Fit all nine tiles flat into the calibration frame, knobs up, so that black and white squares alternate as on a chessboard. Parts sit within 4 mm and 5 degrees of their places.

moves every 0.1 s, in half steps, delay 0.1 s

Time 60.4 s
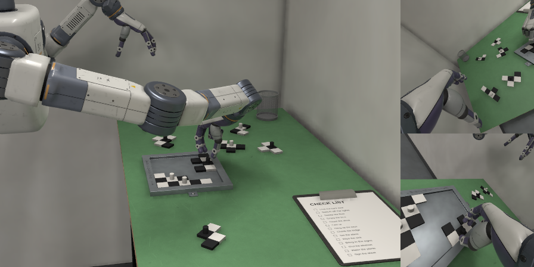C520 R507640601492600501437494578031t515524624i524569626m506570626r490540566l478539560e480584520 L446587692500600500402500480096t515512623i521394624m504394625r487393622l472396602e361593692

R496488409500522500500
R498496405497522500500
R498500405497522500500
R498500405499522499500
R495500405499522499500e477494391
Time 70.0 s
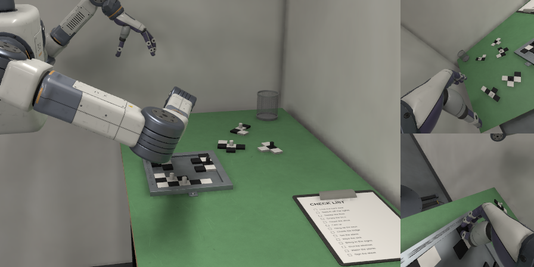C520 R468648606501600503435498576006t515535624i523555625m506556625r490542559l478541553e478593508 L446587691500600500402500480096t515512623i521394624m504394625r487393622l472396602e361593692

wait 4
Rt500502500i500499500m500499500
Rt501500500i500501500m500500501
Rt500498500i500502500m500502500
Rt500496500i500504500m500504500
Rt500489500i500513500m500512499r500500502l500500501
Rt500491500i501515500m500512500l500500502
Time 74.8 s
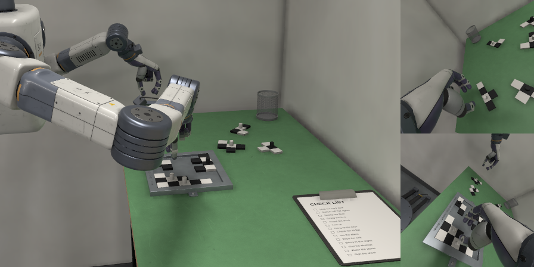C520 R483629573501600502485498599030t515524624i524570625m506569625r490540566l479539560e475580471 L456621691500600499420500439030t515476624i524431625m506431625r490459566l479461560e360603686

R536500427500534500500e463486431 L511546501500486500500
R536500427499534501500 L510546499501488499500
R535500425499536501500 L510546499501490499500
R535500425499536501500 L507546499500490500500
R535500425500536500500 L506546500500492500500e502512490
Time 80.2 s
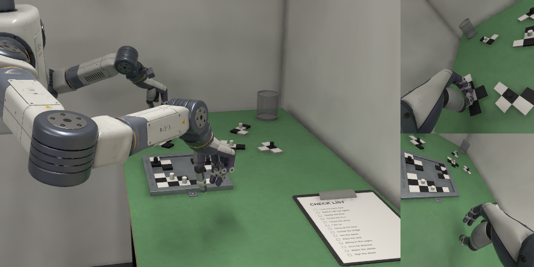C520 R506629526500600500560500580030t515524624i524570625m506569625r490540566l479539560e449572437 L465636675500600501424500435005t516463624i524443625m506442625r490459559l479459553e370614680

L525498411497516500500
L526500412499516501500
L526500412500516500500e554522479
L527500411500514500500e555522475
L526498409500514500500
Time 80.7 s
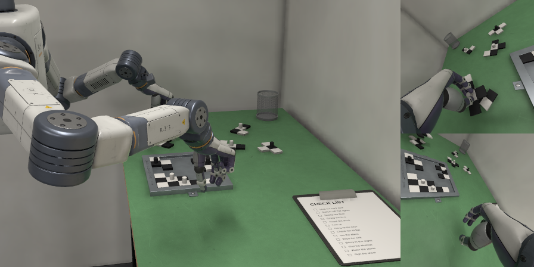C520 R507629526500600500560500580030t515524624i524570625m506569625r490540566l479539560e449572437 L471635652500600500416500445005t516463624i524443625m506442625r490459559l479459553e382620675

L527498411500514500500
L526500412499516499500
L526500412497516500500
L523502412499516501500
L524506413500514500500
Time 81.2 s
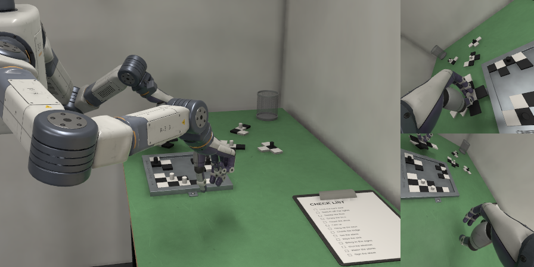C520 R506629526500600500560500580030t515524624i524570625m506569625r490540566l479539560e449572437 L477635630500600500410500457005t516463624i524443625m506442625r490459559l479459553e397626664

L521516422500512500500
L518526436500510500500
L511532458500508500500
L505532482499504499500
L500526497
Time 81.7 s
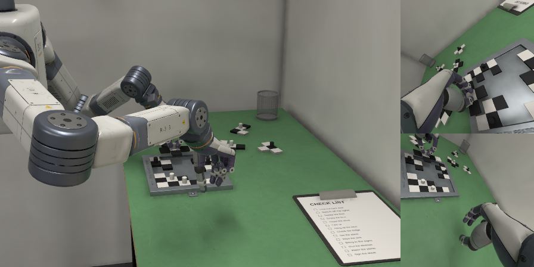C520 R507629526500600500560500580030t515524624i524570625m506569625r490540566l479539560e449572437 L481641616500600500407500464005t516463624i524443625m506442625r490459559l479459553e401629656

L499520501
L500510500
hold
hold
L500500500
hold
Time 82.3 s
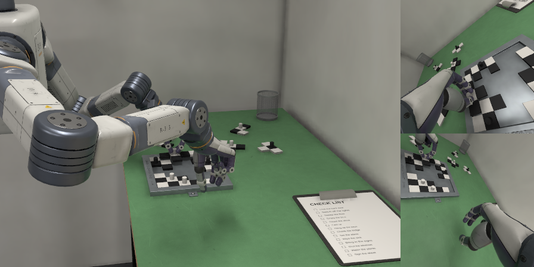C520 R506629526500600500560500580030t515524624i524570625m506569625r490540566l479539560e449572437 L481644616500600500407500464005t516463624i524443625m506442625r490459559l479459553e400630656

hold
L500502500500504500500
L499504501500508497500
L499504501500508497500
L499502501499506499500
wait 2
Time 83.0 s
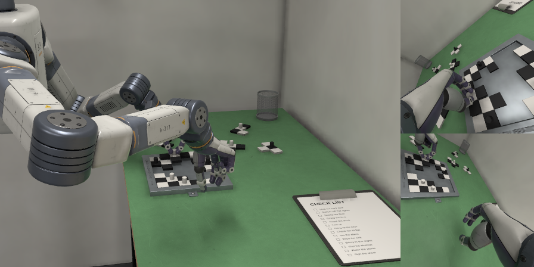C520 R506629526500600500560500580030t515524624i524570625m506569625r490540566l479539560e449572437 L481645616501600499405501469005t516463624i524443625m506442625r490459559l479459553e398629658

hold
hold
Lt499495499m500504499r500499499
hold
hold
Lt500497499i500501500m500502499r500500501
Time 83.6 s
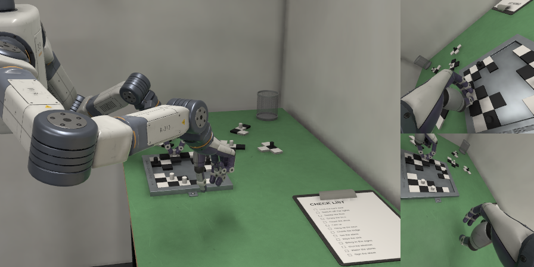C520 R507629526500600500560500580030t515524624i524570625m506569625r490540566l479539560e449572437 L481645616501600499405501469005t515463624i524443625m506442625r490458558l479459553e398629658

Ll500501501
L500502500
Lr500500501
L500504500
L500506500
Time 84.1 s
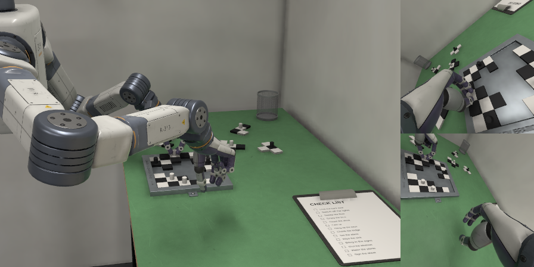C520 R507629526500600500560500580030t515524624i524570625m506569625r490540566l479539560e449572437 L481645616501600499405501469006t515463624i524443625m506442625r490458559l478460554e398630658

L500508500e500498506
hold
hold
hold
R499500499
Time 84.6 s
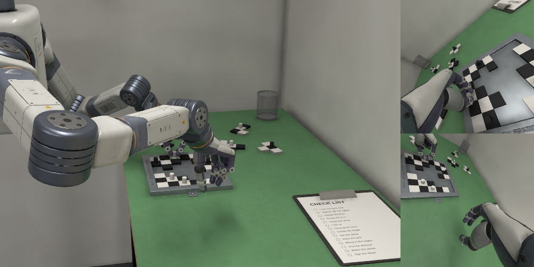C520 R507629526500600500560500580030t515524624i524570625m506569625r490540566l479539560e449572437 L481646616501600499405501469006t515463624i524443625m506442625r490458560l478460554e397629659

hold
hold
hold
L500502500499498499500
hold
L499502499500498497500
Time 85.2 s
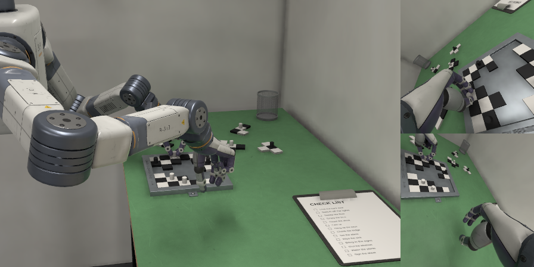C520 R506629526500600500560500580030t515524624i524570625m506569625r490540566l479539560e448572437 L481647616502600499405501468006t515463624i524443625m506442625r490458560l478460554e397630659

L499502499500500497500
hold
hold
hold
Lt500498499m500501499
Lt501500500i500501500m500501500
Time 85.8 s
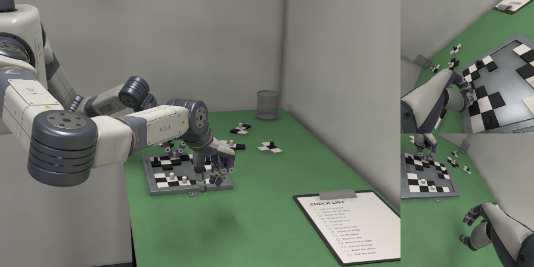C520 R506629526500600500560500580030t515524624i524570625m506569625r490540566l479539560e448572437 L481647616503600499405502468006t515463624i524443625m506442625r490458560l478460554e396630659

Lt500502500i500498500m500498500
Lt500504500i500495500m500496500
Lt499511500i501489500m500489500r500501502l500500501
Li500490500r500502503l501501502
Lm500494500r500501505l501502503
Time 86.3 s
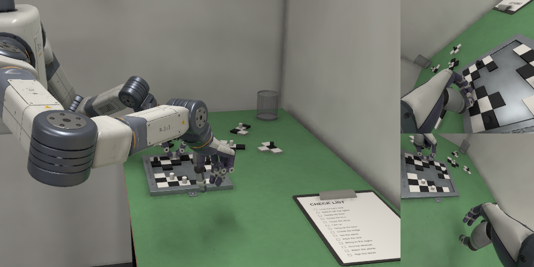C520 R506629526500600500560500580030t515524624i524570625m506569625r490540566l479539560e448572437 L481647616503600499405502468022t515471624i525435625m506434625r490459561l478460554e396630659

hold
Lr500500502l500500502
Lr500500502
Ll500500502
hold
Ll500500501
hold
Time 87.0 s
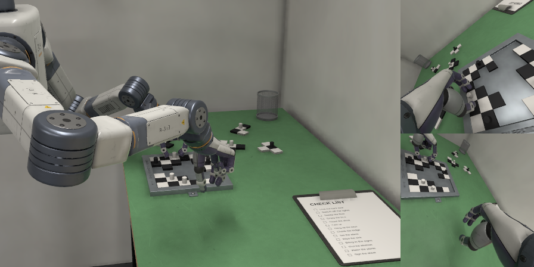C520 R506629526500600500560500580030t515524624i524570625m506569625r490540566l479539560e448572437 L481647616503600499405502468030t515476624i524431625m506430625r490460566l479461559e396630659

hold
L500492500
L501484501
L503474503
L508468506500506500500
L523470514500516500500
L537476526500524500500
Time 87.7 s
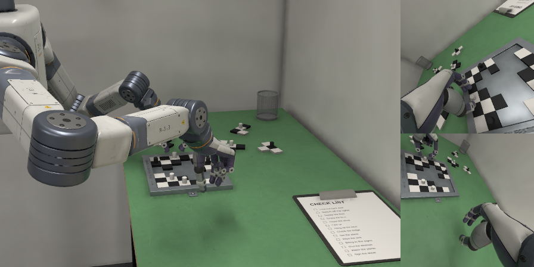C520 R506629526500600500560500580030t515524624i524570625m506569625r490540566l479539560e448572437 L482641617503600499404503471030t515476624i524431625m506430625r490460566l479461559e400628661

L548482532500530500500
L552488534500534500500
L553494535500536500500
L553498535501536499500
L553500535501536499500
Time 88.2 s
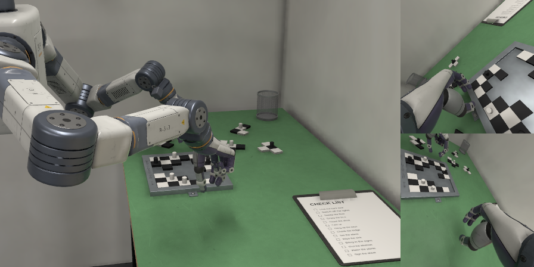C520 R506629526500600500560500580030t515524624i524570625m506569625r490540566l479539560e448572437 L494638625502600498400502498030t515476624i524431625m506430625r490460566l479461559e405620668

L553500535500536500500
L553500535500536500500
L553500535500536500500
L553500535501536501500
L553500535503536500500
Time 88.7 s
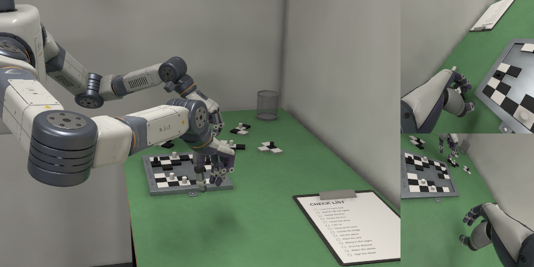C520 R506629526500600500560500580030t515524624i524570625m506569625r490540566l479539560e448572437 L508638634501600499404501530030t515476624i524431625m506430625r490460566l479461559e413613672

L552500534501534499500
L552504534500534500500
L552508534501534501500
L549514531501534501500
L538518525501526499500
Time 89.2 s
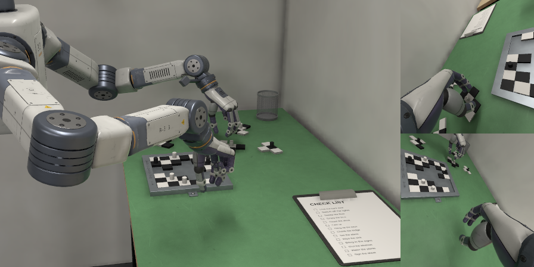C520 R506629526500600500560500580030t515524624i524570625m506569625r490540566l479539560e448572437 L520639641500600499416500554030t515476624i524431625m506430625r490460566l479461559e422607670

L526520517501518499500
R500500500 L512516511501510499500
L505512506
hold
hold
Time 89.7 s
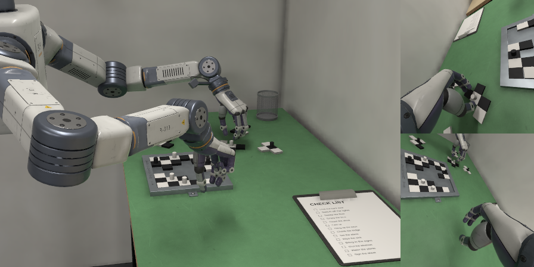C520 R506629526500600500560500580030t515524624i524570625m506569625r490540566l479539560e448572437 L526643646500600500425500566030t515476624i524431625m506430625r490460566l479461559e429604667

hold
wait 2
L500506500
L500512500
L499520499
L499522499
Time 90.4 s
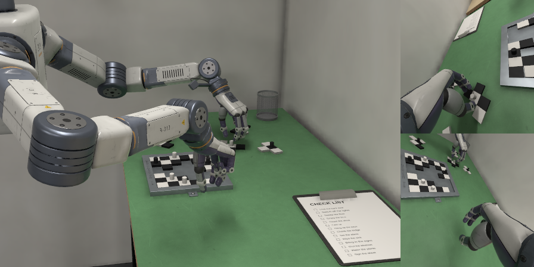C520 R506629526500600500560500580030t515524624i524570625m506569625r490540566l479539560e448572437 L526645646500600500425500566030t515476624i524431625m506430625r490460566l479461559e429605667

L499520499
L500514500
L500510500
hold
hold
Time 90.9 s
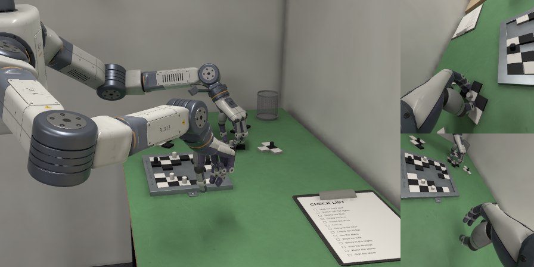C520 R506629526500600500560500580030t515524624i524570625m506569625r490540566l479539560e448572437 L526649645500600500425500566030t515476624i524431625m506430625r490460566l479461559e428606666

hold
Lt500488500i500512500m500512500
hold
Lt500496500i499504500m500503500
Lt501494498i499503499m500503499r500500498l500499499
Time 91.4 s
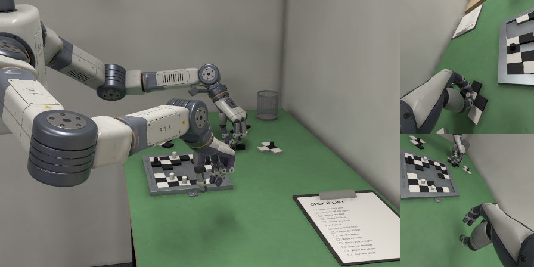C520 R506629526500600500560500580030t515524624i524570625m506569625r490540566l479539560e448572437 L526649645500600500425500566010t515466625i524441626m506441625r490460566l479461559e428606666

Lt500497500i500502500m500503500r499500500l500500501
Lt500497499i500503499m500503499r500500499l501500500
Lt500495498i500503499m500503498r500500497l500499498
Ll501500497
Lm499503499r500500497l501500497
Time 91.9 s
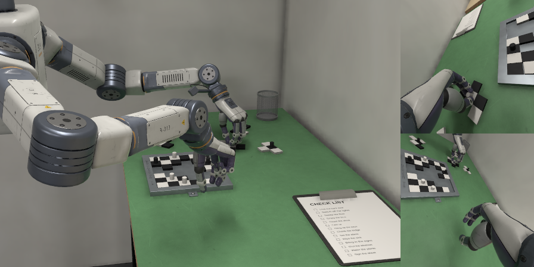C520 R506629526500600500560500580030t515524624i524570625m506569625r490540566l479539560e448572437 L526649645500600500425500566006t515463623i524443625m507441624r490460563l479461557e428606666

Lt500497500r500500497l500500498
Lm500502500l500499498
Lr500499498
hold
hold
L499494499
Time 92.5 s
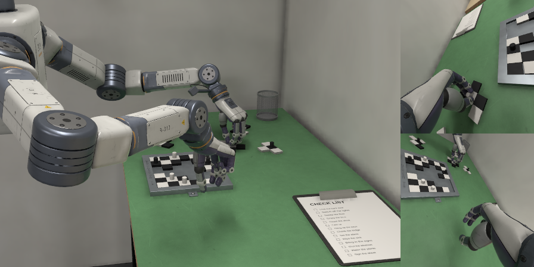C520 R506629526500600500560500580030t515524624i524570625m506569625r490540566l479539560e448572437 L526649645500600500425500566006t515464624i524443625m506441625r490459560l479460554e428606666

L499484499
L500474500
L500464500
L499458499
L493456493
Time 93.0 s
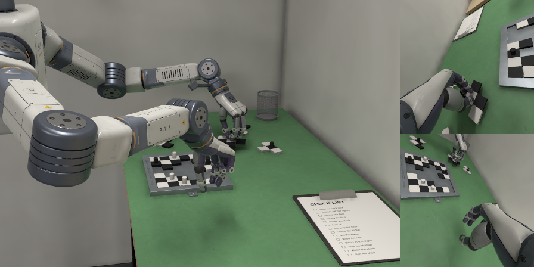C520 R506629526500600500560500580030t515524624i524570625m506569625r490540566l479539560e448572437 L525642645500600500425500566006t515464624i524443625m507441625r490459560l479460554e429604667

L477462475500496500500
L457470455499492501500
L444482440499492501500
L440490433500490500500t501495498m500504498
L437498427500490500500r499499499l500500499
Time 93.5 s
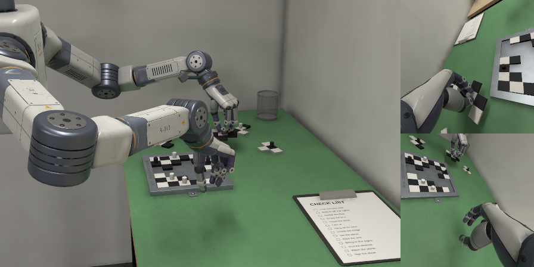C520 R506629526500600500560500580030t515524624i524570625m506569625r490540566l479539560e448572437 L517636636500600500422500562006t515464624i524443625m507441625r490459560l479460554e423606670

L437500427500490500500t501494498i499502500l500499499
L437500427499490501500r500499498l500499499
L437500430499490501500l500499499
L437500433500490500500
L437500433500490500500
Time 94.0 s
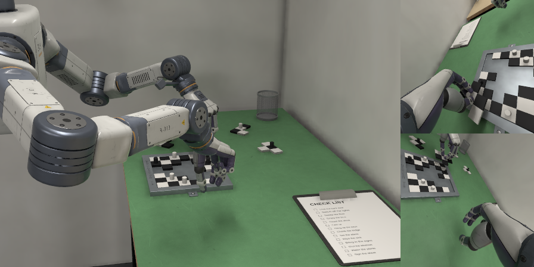C520 R506629526500600500560500580030t515524624i524570625m506569625r490540566l479539560e448572437 L499636616501600500416500554005t516463624i523443625m507442625r490458558l478459553e413614671

L437500430500490500500
L437500427499490501500
L439502429499490501500
L440508433500490500500
L448520442500492500500
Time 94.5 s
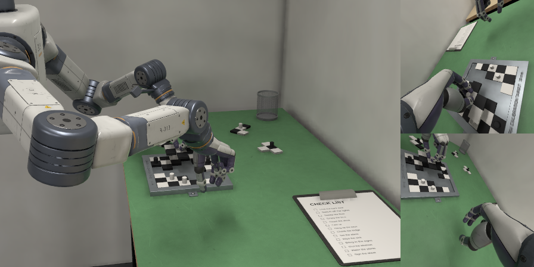C520 R506629526500600500560500580030t515524624i524570625m506569625r490540566l479539560e448572437 L485636601501600500412501547005t516463624i523443625m507442625r490458558l478458553e410619667

L461532457
L479536476
L492530491500498500500t499497499m499503499
L499522499r500500501l501501501
L500516500
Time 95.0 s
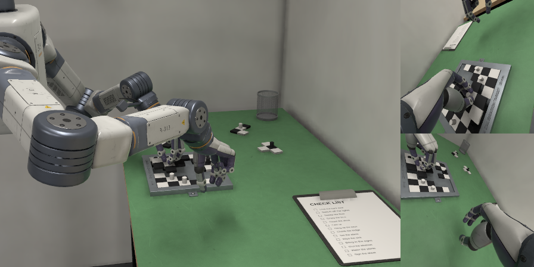C520 R506629526500600500560500580030t515524624i524570625m506569625r490540566l479539560e448572437 L478643593501600500410501543006t515464624i523443625m506442625r490458558l478459553e405625662

Li500501500
hold
hold
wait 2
L499502499500502500500
hold
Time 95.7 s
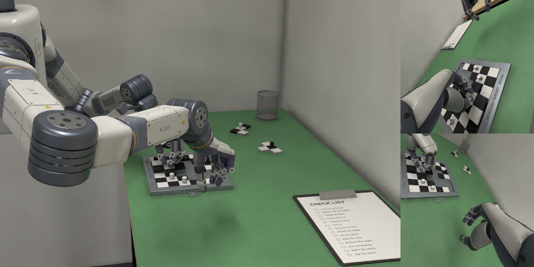C520 R506629526500600500560500580030t515524624i524570625m506569625r490540566l479539560e448572437 L478644593501600500410501544006t515464624i523443626m506442625r490458559l479459553e404625662

L499506499500502500500
L500506500
hold
L500502500m500502500r500500501
hold
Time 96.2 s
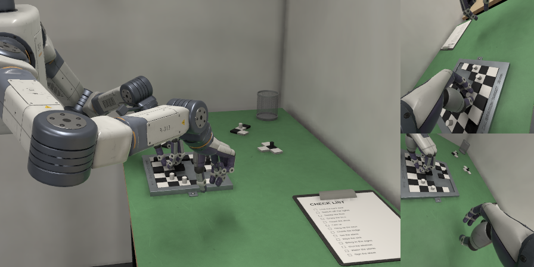C520 R506629526500600500560500580030t515524624i524570625m506569625r490540566l479539560e448572437 L478646593501600500410501545006t515464624i524443626m506442625r490458559l479459553e404625662

hold
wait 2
L499500499
L499502499497500500500
L500504500494500503500
L500506503491500502500
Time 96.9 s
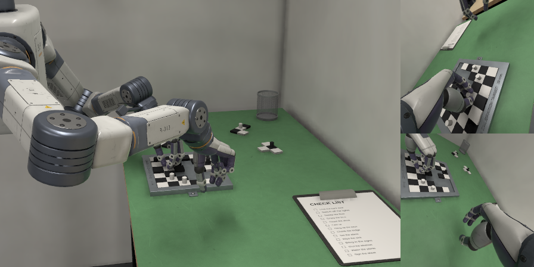C520 R506629526500600500560500580030t515524624i524570625m506569625r490540566l479539560e448572437 L478646593501600499410501544006t515464624i524443626m506442626r490458560l479459554e403625662

L500506503491500502500
hold
L500502500t499496499i500502499m500503498
Lm500504498r499500499
Lt500495499i500502499
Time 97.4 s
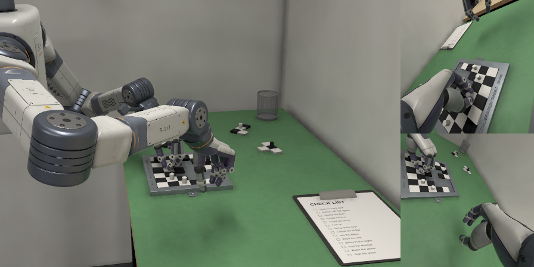C520 R506629526500600500560500580030t515524624i524570625m506569625r490540566l479539560e448572437 L478647593499600494410502544005t515463624i524444625m506442625r490458560l479459554e402625663

hold
Lr500500499l500500499
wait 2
Li499502499r500499499
L501502501499502499500l500499500
L499502501500502494500
L499504501500500492500
L497502500501500489500i500501500
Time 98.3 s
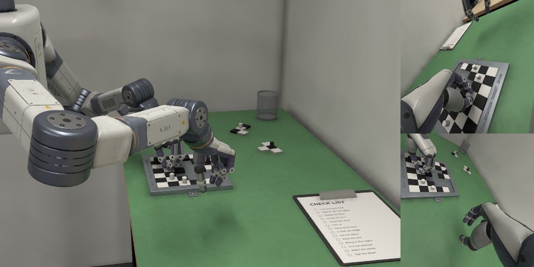C520 R506629526500600500560500580030t515524624i524570625m506569625r490540566l479539560e448572437 L478647593502600495411504545005t515463624i523444625m506442625r490457558l478459553e400626663

L497504500499500490500t500497499r500501500
Lr500501501l501501501
hold
Lr500500501
hold
hold
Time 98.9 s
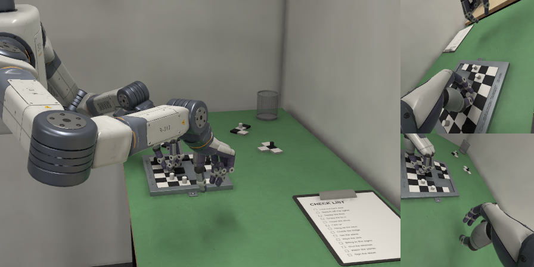C520 R506629526500600500560500580030t515524624i524570625m506569625r490540566l479539560e448572437 L478648593507600494411509545006t515464624i524444625m506441626r490458559l479460553e398626664

Lt500498499m500502499
Lt500501500i500501500m500501500
Lt500502500i500498500m500498500
Lt500504500i500495500m500496500
Lt500511500i501489500m500489500r500501502l500500501
Li500489500m500490500r500500502l500502503
Lt500509501m500494500r500499503
Lt500506501r500500503l501501503
Lt500505501
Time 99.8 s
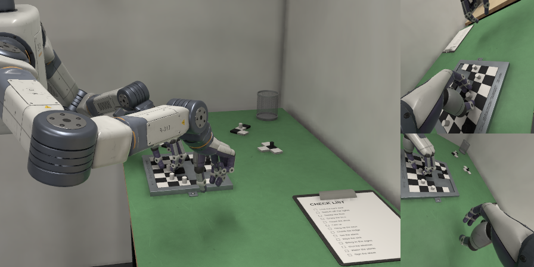C520 R506629526500600500560500580030t515524624i524570625m506569625r490540566l479539560e448572437 L478647593507600494411509545028t515474624i524431625m506431625r490458562l479461556e398626664

Lr500500502l500500502
Lr500500502
Ll500500501
Lr500501501l500499501
Lr500501501
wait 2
L499496501
L499486501
L501474501t500501500
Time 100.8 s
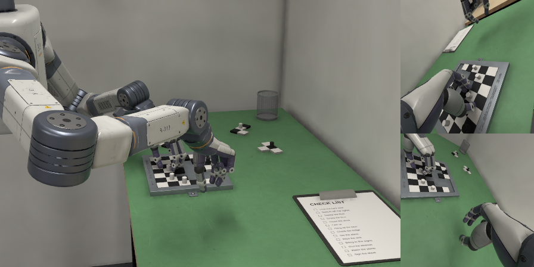C520 R506629526500600500560500580030t515524624i524570625m506569625r490540566l479539560e448572437 L478647593507600494411509545032t515478625i524431625m506431625r490460566l478461560e398626664

L505466506500496500500t500498500
L517464525500488500500
L527468548499480501500
L538478566499472501500
L543488572499468501500
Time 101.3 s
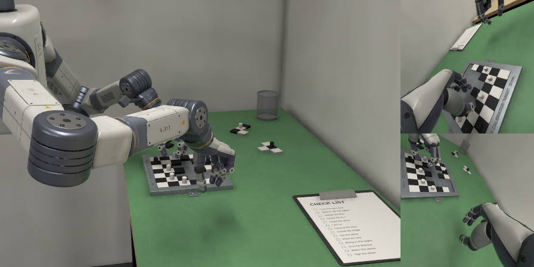C520 R506629526500600500560500580030t515524624i524570625m506569625r490540566l479539560e448572437 L482639601507600494406508534030t515476625i524431625m506431625r490460566l478461560e401623666

L547496576500464503500
L548498578500464503500
L550498579501464501500
L548498578501466501500
L548500578500464503500
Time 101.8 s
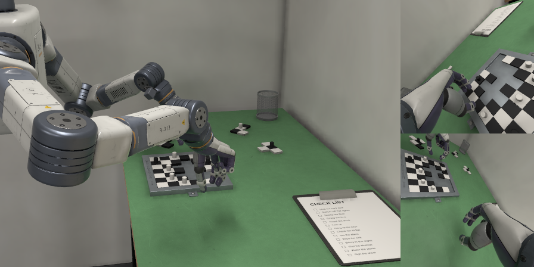C520 R506629526500600500560500580030t515524624i524570625m506569625r490540566l479539560e448572437 L495638621506600496400506504030t515476625i524431625m506431625r490460566l478461560e403622667

L550500579499464501500
L550502576500464500500e521488503
L548500578501464501500e525486501
L548500578501464501500
L548500578500466503500
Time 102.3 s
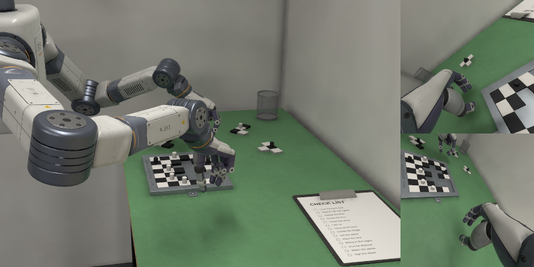C520 R506629526500600500560500580030t515524624i524570625m506569625r490540566l479539560e448572437 L507638640506600497404505472030t515476625i524431625m506431625r490460566l478461560e409619667

L547500573500466503500
L547500576501464501500
L547500576501464501500
L548500578501466501500
L548500578501466504500
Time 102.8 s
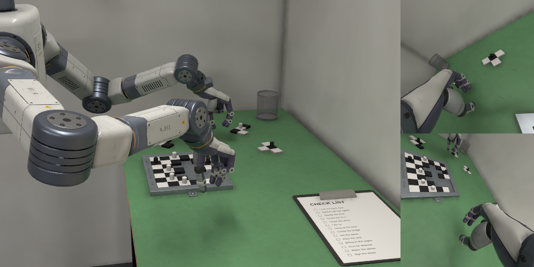C520 R506629526500600500560500580030t515524624i524570625m506569625r490540566l479539560e448572437 L519638660504600498416502445030t515476625i524431625m506431625r490460566l478461560e419615664

L550500579501464504500
L548500578503464503500
L550502576501464501500
L548506575501466501500
L546512572501468501500
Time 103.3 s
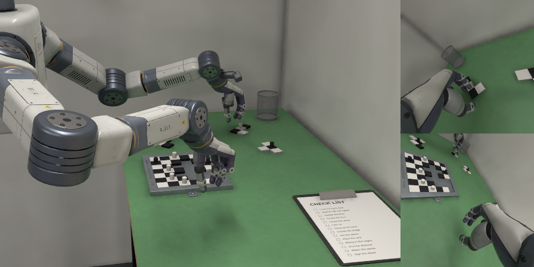C520 R506629526500600500560500580030t515524624i524570625m506569625r490540566l479539560e448572437 L531639679501600499437500422030t515476625i524431625m506431625r490460566l478461560e433606660

L533518554501476501500
L519520534503484500500
L509518516503492500500
L504514507
L503508500
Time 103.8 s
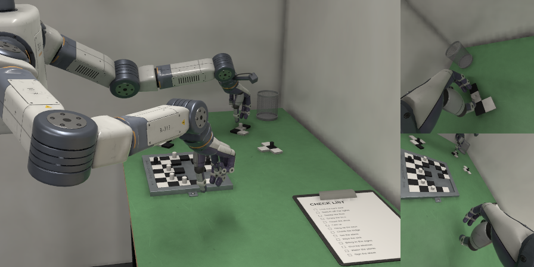C520 R506629526500600500560500580030t515524624i524570625m506569625r490540566l479539560e448572437 L536643688500600500448500415030t515476625i524431625m506431625r490460566l478461560e440600656

L501504499
hold
hold
hold
L500506500
L500512500
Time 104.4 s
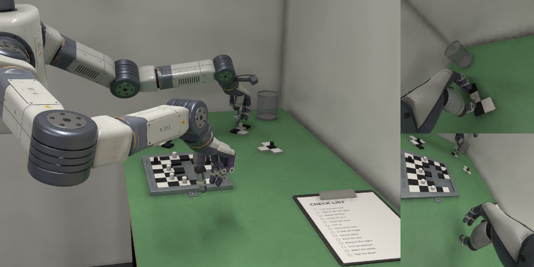C520 R506629526500600500560500580030t515524624i524570625m506569625r490540566l479539560e448572437 L536644687500600500448500415030t515476625i524431625m506431625r490460566l478461560e440601656

L499518499
L499520499
L499520499
L500518500
L500512500
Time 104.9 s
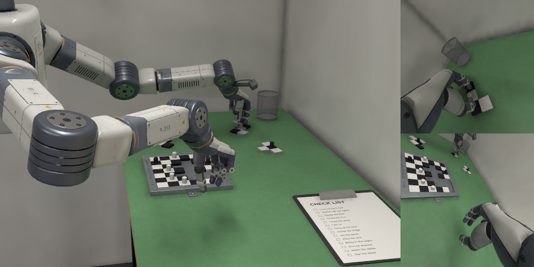C520 R506629526500600500560500580030t515524624i524570625m506569625r490540566l479539560e448572437 L536648687500600500447500415030t515476625i524431625m506431625r490460566l478461560e440602655

hold
hold
hold
Lt500487500i500511500m500512500
hold
Lt500494499i500506500m500505499
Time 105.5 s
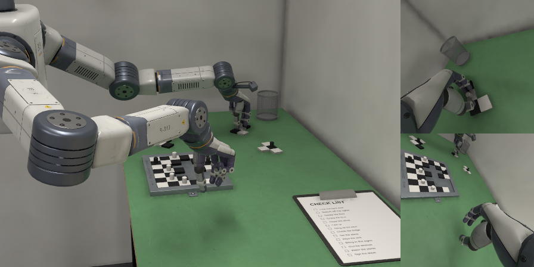C520 R506629526500600500560500580030t515524624i524570625m506569625r490540566l479539560e448572437 L536649687500600500447500415013t515467625i524439625m506440626r490460566l478461560e440602655

Lt501494498i499503499m500503498r500500499l501500499
Lt501492497i499503499m500504498r500500497l501500497
Lt501493498m500504499
Lt500495499r500500497l500500497
Lr500500497
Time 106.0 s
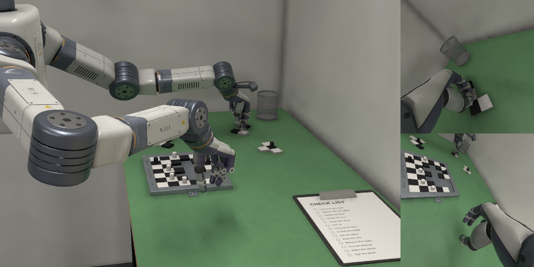C520 R506629526500600500560500580030t515524624i524570625m506569625r490540566l479539560e448572437 L536649687500600500448500415006t516463623i523441625m506442625r490460563l479461556e440602655

Lr500500497l500500498
Lr500500497l500499498
Ll500499498
hold
Lr499499499l500499498
hold
L500492500
